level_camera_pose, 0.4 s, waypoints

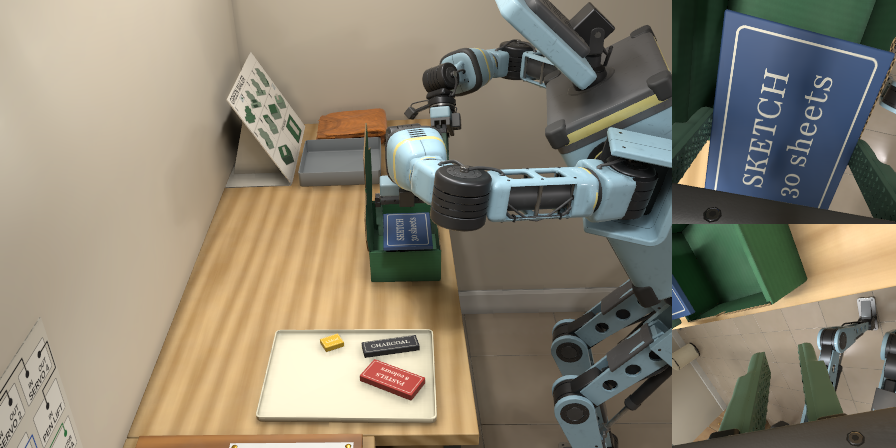R 212 815 1710, -4 79 -62, 21 61 76, 24. L 100 852 1451, 0 100 0, 100 0 -5, 104. Base. Camera 970, -3 50 87, 100 7 0
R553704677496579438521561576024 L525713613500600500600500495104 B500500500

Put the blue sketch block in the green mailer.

R553704677496578438521561576024 L525717632500600501600500495094
